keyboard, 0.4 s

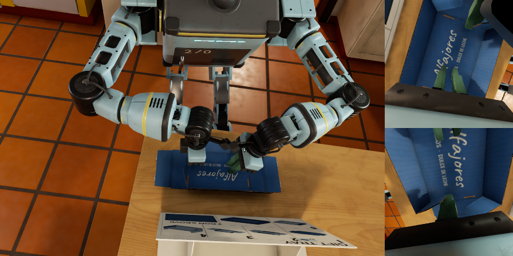R 80 914 505, 0 100 1, 6 1 -100, 0. L 202 911 488, -38 93 -3, -7 0 100, 15. Base. Camera 942, 7 82 57, 100 -9 0

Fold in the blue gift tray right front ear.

R> d10 f1 s19 l3 L> d19 r22 s12 i1 l7 x5
